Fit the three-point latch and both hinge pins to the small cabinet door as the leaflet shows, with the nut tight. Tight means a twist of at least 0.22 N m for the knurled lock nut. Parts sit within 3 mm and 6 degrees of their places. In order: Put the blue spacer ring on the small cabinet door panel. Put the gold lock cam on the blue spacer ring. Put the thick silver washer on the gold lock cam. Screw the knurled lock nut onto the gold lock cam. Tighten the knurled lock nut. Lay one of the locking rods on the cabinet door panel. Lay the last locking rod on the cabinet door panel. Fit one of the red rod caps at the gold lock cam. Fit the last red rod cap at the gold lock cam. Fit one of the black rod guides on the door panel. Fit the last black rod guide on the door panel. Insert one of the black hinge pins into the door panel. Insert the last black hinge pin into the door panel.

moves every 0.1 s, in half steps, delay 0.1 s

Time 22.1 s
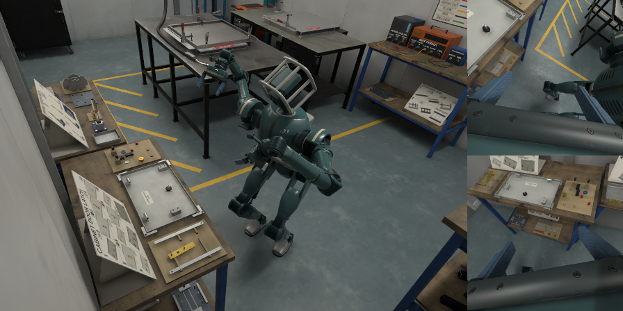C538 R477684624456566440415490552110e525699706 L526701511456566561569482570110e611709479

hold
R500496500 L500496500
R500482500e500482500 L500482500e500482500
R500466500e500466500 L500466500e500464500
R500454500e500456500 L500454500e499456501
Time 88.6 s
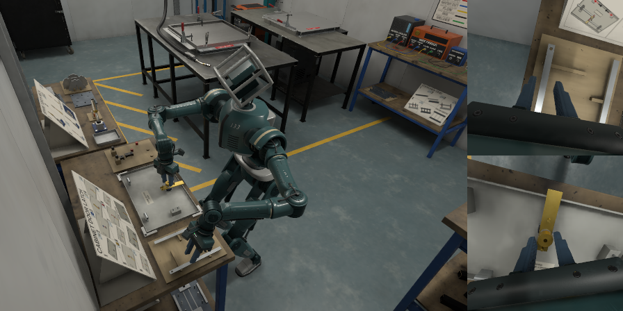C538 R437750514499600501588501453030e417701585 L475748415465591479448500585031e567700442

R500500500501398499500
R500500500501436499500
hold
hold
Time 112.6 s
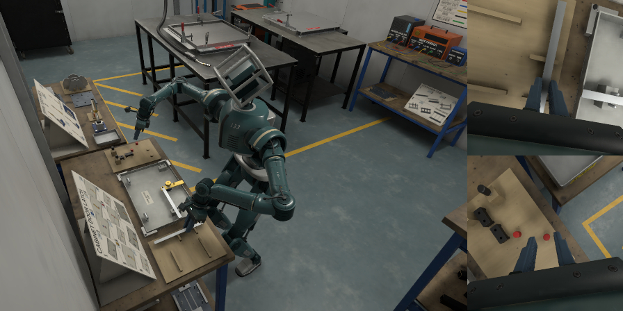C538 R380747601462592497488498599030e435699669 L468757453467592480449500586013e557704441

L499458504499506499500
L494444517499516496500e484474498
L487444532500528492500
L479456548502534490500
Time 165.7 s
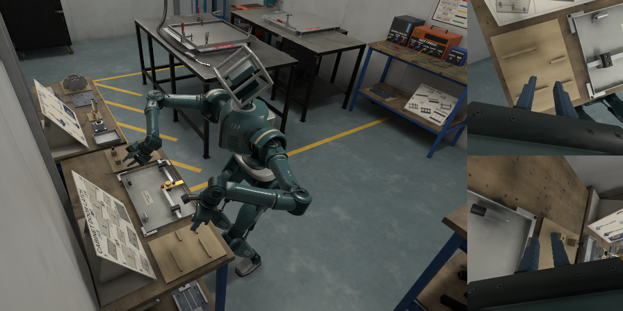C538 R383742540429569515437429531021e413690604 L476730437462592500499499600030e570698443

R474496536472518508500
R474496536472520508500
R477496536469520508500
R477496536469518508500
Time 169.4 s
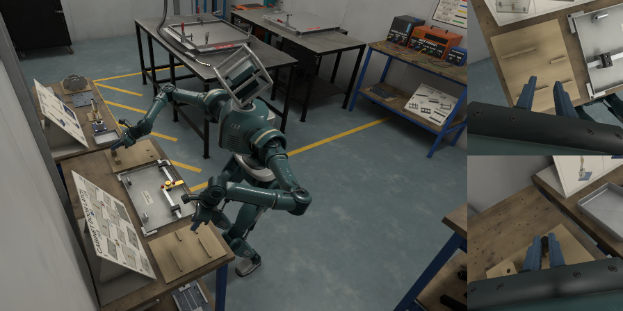C538 R355747575418557492489499599013e421703651 L476730437462592500499499600030e570698443

R500464500
R500452500e500478503
R500446497
R503452494
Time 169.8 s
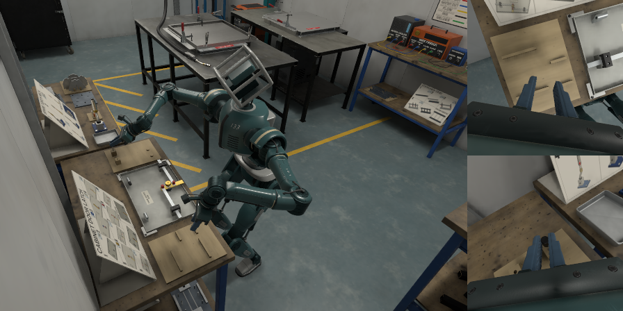C538 R355741575418557492489499599013e421700651 L476730437462592500499499600030e570698443

R518476472490502493500
R532496447479504484500
R541508433474506478500
R542510429472508477500
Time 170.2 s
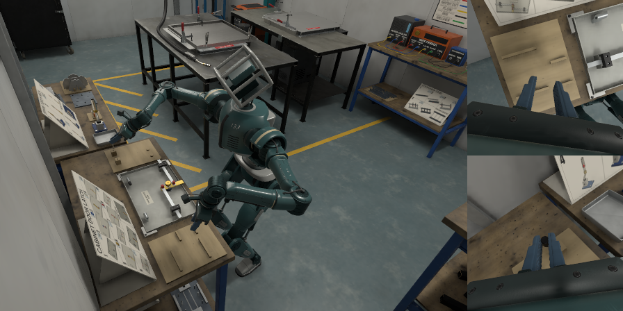C538 R359734569422561489491507599013e420699648 L476730437462592500499499600030e570698443

R542512429472508477500
R544512430474506475500e484500457
R544510430474506475500
R544508430474508475500
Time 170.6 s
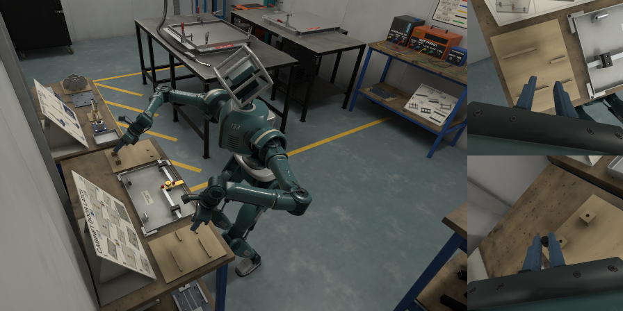C538 R369737553433571479500528596013e416700639 L476730437462593500499499600030e570698443

R544510430475508474500
R542508429476508476500
R542510429476510476500
R544510430476510476500e492508455
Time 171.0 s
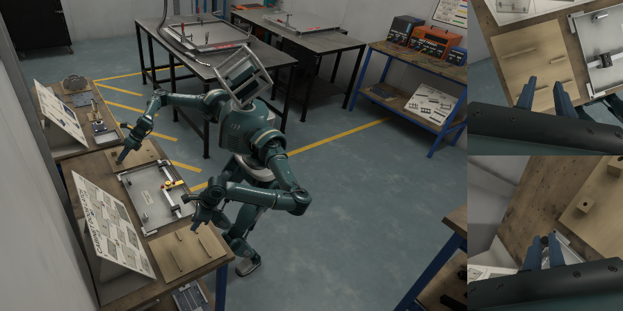C538 R378738538445577469513545588013e413702630 L476730437462592500499499600030e570698443

R544510430476508473500 Le500492503
R544508430478508471500
R544508430478510471500
R544510430479510473500
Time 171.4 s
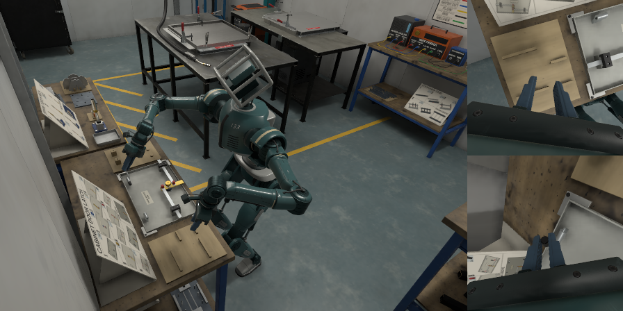C538 R388741522458581459529555578013e412704620 L476730437462592500499499600030e570697443

R544510430479508473500
R542508429479508473500
R544510430481510471500
R544510430482510470500
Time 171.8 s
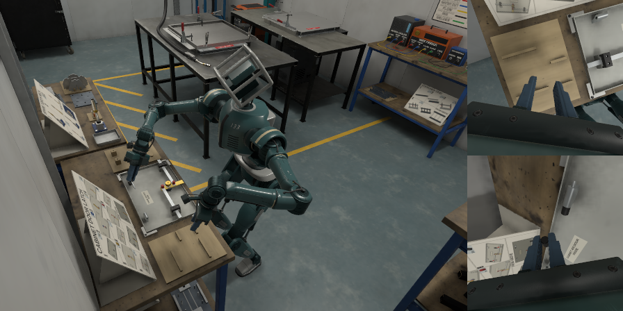C538 R397743507472581448547559566013e413709609 L476730437462592500499499600030e570697443

R542514432482510470500
R541522433482510470500
R537532440482508470500
R531544448485508470500
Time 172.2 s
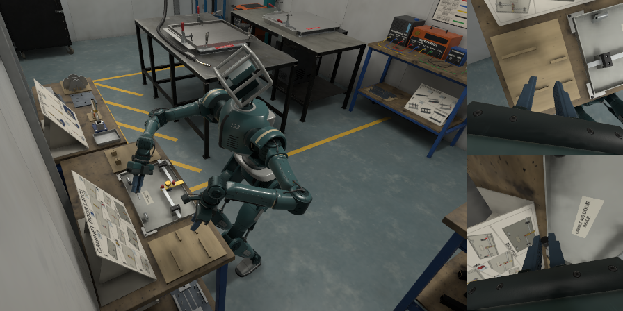C538 R407747491486578440565554554013e415715599 L476730437462592500499499600030e570697443

R519546468488506476500
R507540487492504486500
R503524497
R504508496499500499500
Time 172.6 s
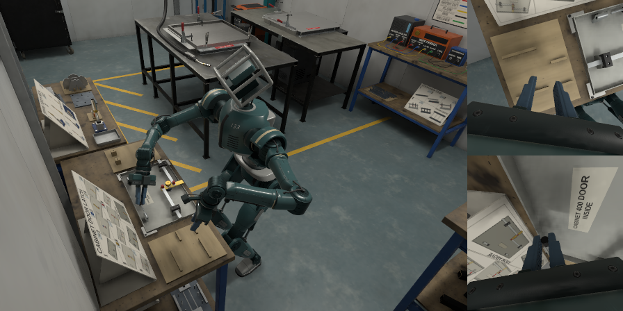C538 R411756484496574433576546547013e418724595 L476730437462592500499499600030e570697443

hold
hold
hold
hold
hold
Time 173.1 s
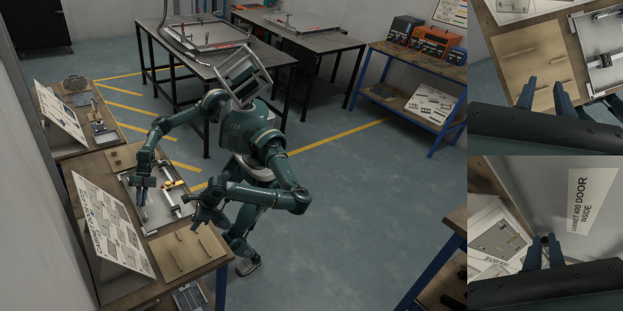C538 R412757483497574433576546546013e419724595 L476730437462592500499499600030e570697443

R499500501
hold
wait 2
R504500493e499492493
R507500487
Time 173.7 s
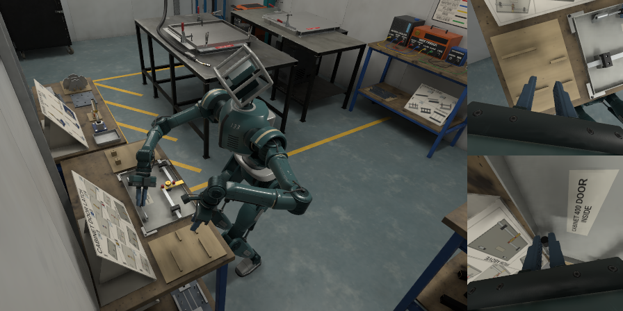C538 R412757484497574433576546546013e419724595 L476730437462592500499499600030e570697443

R510500485
R509500486
R506500492
hold
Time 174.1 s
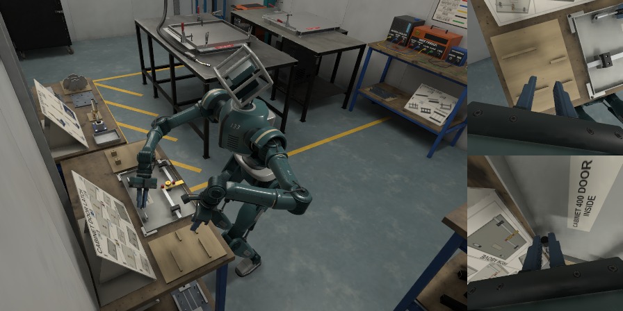C538 R413757481497574432576546546012e419723592 L476730437462592500499499600030e570697443

hold
R507502490
R513502482
R516500476
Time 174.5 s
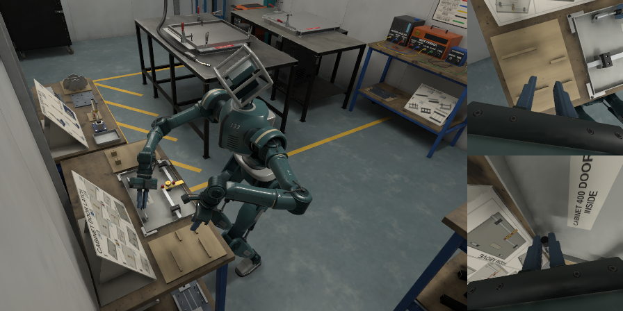C538 R414757479497574432576546546012e420723591 L476730437462592500499499600030e570697443

R516500476
R516500476
R515502480
R509502489
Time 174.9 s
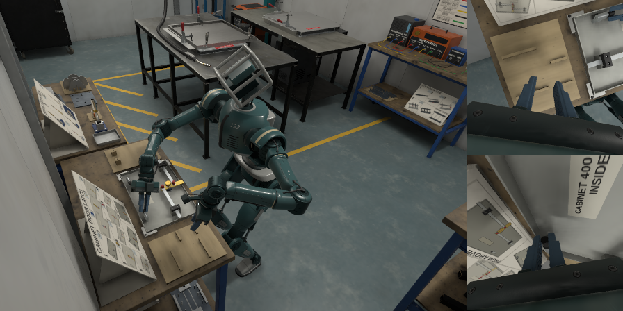C538 R417757474497574432576546546012e421723586 L476730437462593500499499600030e570697443

hold
hold
hold
R504502496501500499510
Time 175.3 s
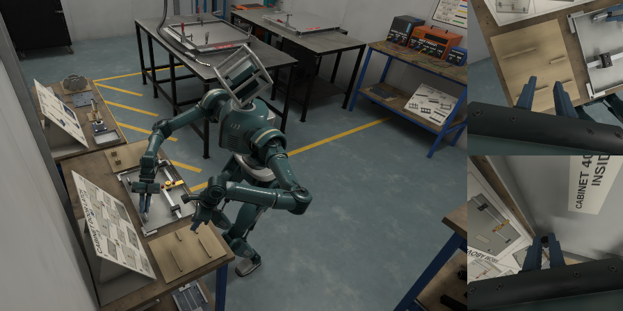C538 R418757473496574433576546546013e422723585 L476730437462592500499499600030e570697443

R504502496501500499508
hold
hold
R501488507
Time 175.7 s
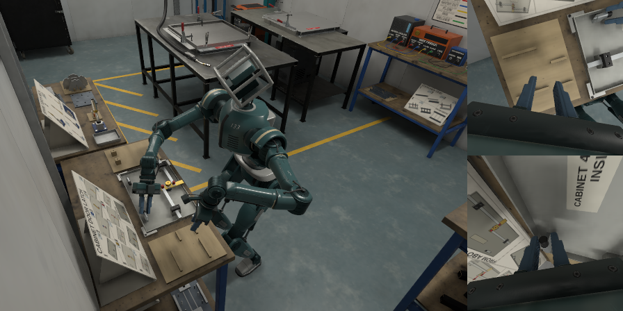C538 R418757473497574433576545546021e422723584 L476730437462592500499499600030e570697443

R505470517
R508458526
R509458527
R508468517
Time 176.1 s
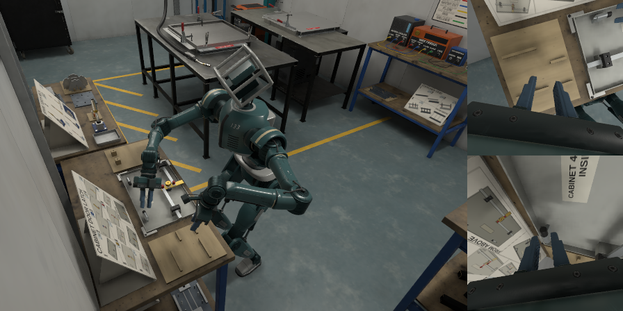C538 R420751477496574433576545546021e420721587 L476730437462592500499499600030e570697443

R504484507
hold
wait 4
R500502500
hold
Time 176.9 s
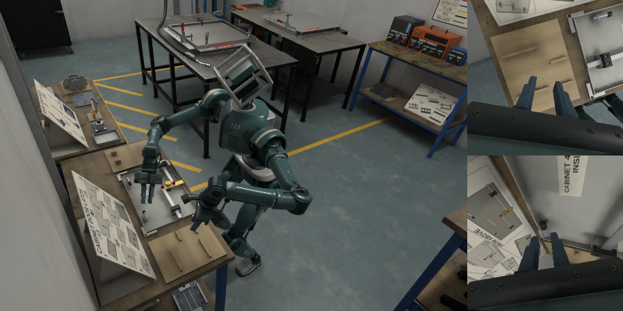C538 R421748478497574433576545546021e419720589 L476730437462592500499499600030e570697443

hold
hold
R501488513505492511540 L500500500500500500540
R504478524511486523540 L500500500500500500540
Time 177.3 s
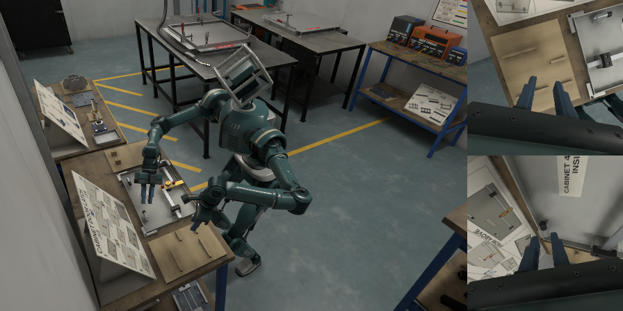C538 R421748479496575433576546547021e419720589 L476730437462592500499499600030e570697443

R504472530514482526540 L500500500500500500540
R504470533516480526540 L500500500500500500540
R504470533518480527540 L500500500500500500540
R504470533518480527540 L500500500500500500540
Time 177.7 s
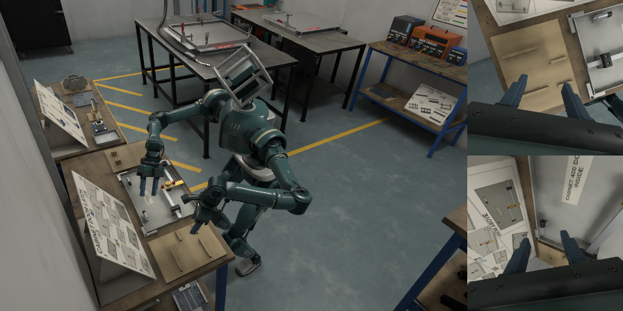C538 R421742484491579440561552560052e417713590 L476730437462592500499499600060e570697443

R504470533518480524540 L500500500500500500540
R504472533518480524540 L500500500500500500532
R504472533518478524500
R504470533519478523500
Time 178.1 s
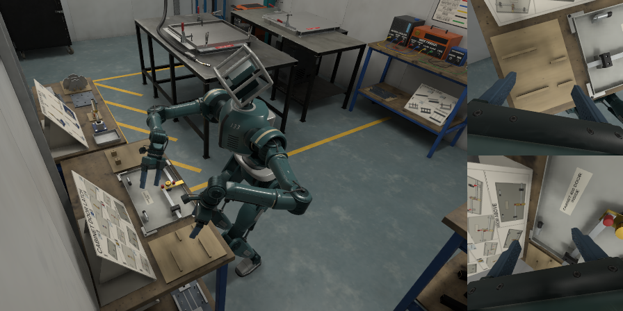C538 R422734492483585450537553576092e415705591 L476730437462592500499499600100e570697443

R504470533521478522500e497456500
R504470533521478522500e500454500
R504470533521478522500
R504472533521478522500
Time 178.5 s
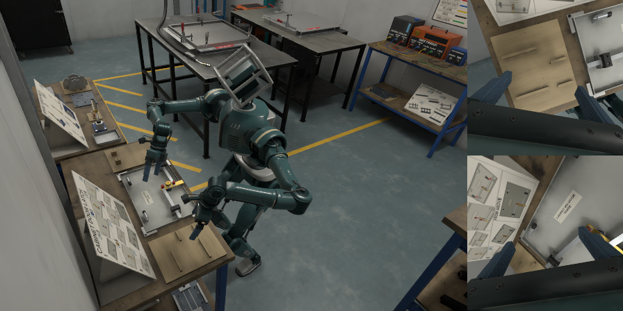C538 R423728500476588459514545588110e415696592 L476730437462592500499499600110e570697443

R502470531522478520500
R502470531522478520500
R504470533524478519500
R504472533522478517500
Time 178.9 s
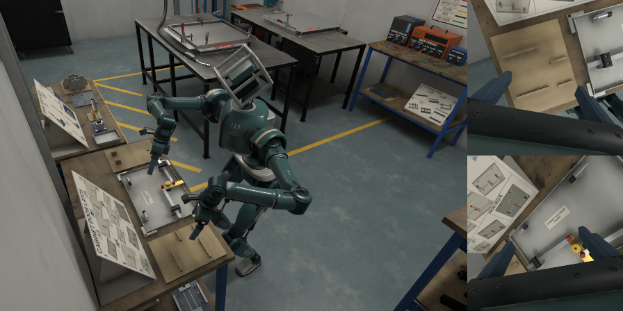C538 R424721507468590469493530595110e415688592 L476730437462592500499499600110e570697443

R502472531521480516500
R501476527521482513500
R501484516514488509500
hold
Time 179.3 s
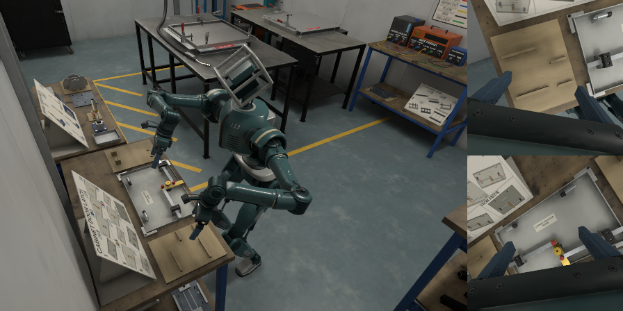C538 R424715513462590478476513596110e416682592 L476730437462592500499499600110e570697443

hold
hold
hold
hold
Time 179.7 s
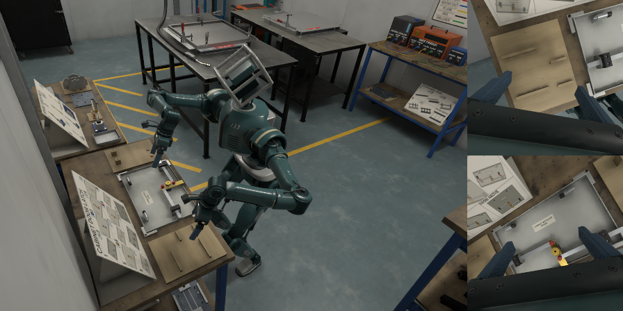C538 R424715513462590479475512596110e417681592 L476730437462592500499499600110e570697443

hold
hold
hold
hold
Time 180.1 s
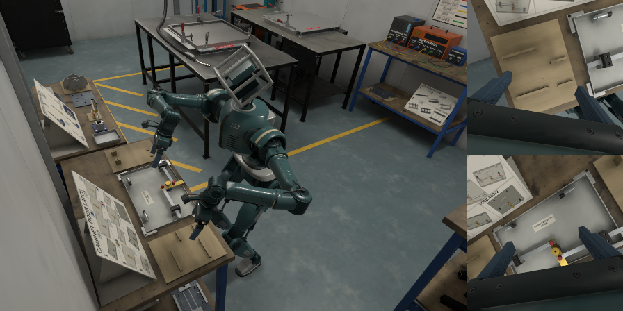C538 R424715513462590479475512596110e417681592 L476730437462592500499499600110e570697443

done
